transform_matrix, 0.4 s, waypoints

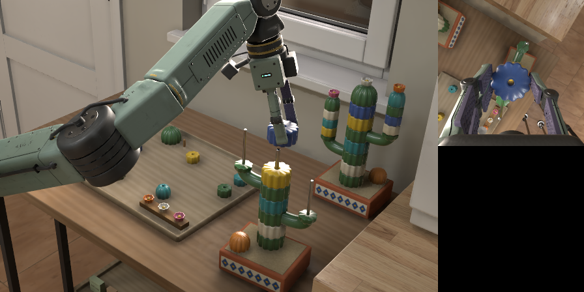R 643 -413 320, 12 -24 -96, -88 -48 1, 54. Base. Camera -208 -955 860, 67 54 -50, 64 -77 3
matrix: 0.467 -0.876 0.122 0.643 -0.843 -0.483 -0.239 -0.413 0.268 0.009 -0.963 0.320; gripper: 0.054
base: 0.000 0.000 0.000

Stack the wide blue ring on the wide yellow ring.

matrix: 0.465 -0.877 0.118 0.633 -0.846 -0.480 -0.234 -0.413 0.262 0.009 -0.965 0.304; gripper: 0.048
